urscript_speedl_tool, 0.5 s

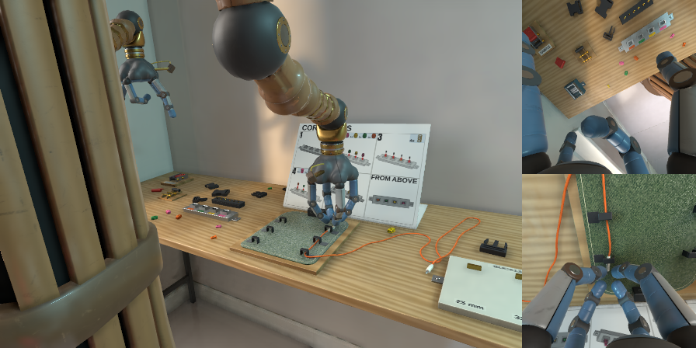R 172 373 836, 0 100 0, -10 0 99, 20, tips 0 -20 179, 20 0 179, 0 20 179, -19 0 179. L -400 75 1119, 0 100 0, 93 0 -36, 195, tips 0 110 179, 144 0 159, 0 -110 179, 26 0 114. Base. Camera 419, -2 27 96, 100 8 0

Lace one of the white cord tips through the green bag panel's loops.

speedl(in_tool([-0.005, -0.002, 0.019, 0.00, 0.00, 0.08]), a=5) # right
rq_move(229) # right
set_thumb([0.000, 0.000, 0.000]) # right
set_index([0.000, 0.000, 0.000]) # right
set_middle([0.000, 0.000, 0.000]) # right
set_ring([0.000, 0.000, 0.000]) # right
speedl(in_tool([0.000, 0.000, 0.000, 0.00, 0.00, 0.00]), a=5) # left
rq_move(0) # left
set_thumb([0.000, 0.000, 0.000]) # left
set_index([0.000, 0.000, 0.000]) # left
set_middle([0.000, 0.000, 0.000]) # left
set_ring([0.000, 0.000, 0.000]) # left
set_base([0.000, 0.000, 0.000])
